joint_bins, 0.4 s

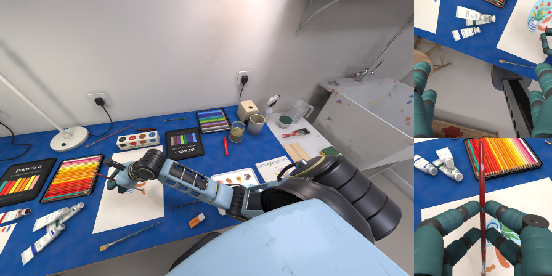R joints 14 -2 -37 106 18 -67 79, 484 108 125, 48 62 -62, 79 -61 1, 3, tips 19 -10 131, 19 9 131, -19 10 131, -19 -10 131. L joints 120 57 -90 87 106 -115 123, 465 328 404, 0 0 -100, 0 -100 0, 112, tips 19 66 131, 19 -66 131, -19 -66 131, -19 66 131. Torso joints 656. Base. Head -34 49. Camera 117 -42 613, 54 -37 -75, -56 -83 0

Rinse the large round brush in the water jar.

127 129 128 126 128 131 127 0 128 128 128 128 128 128 128 128 128 128 128 128 128 128 128 128 128 128 128 255 128 128 128 128 128 128 128 128 128 128 128 128 128 128 128 128 128 128
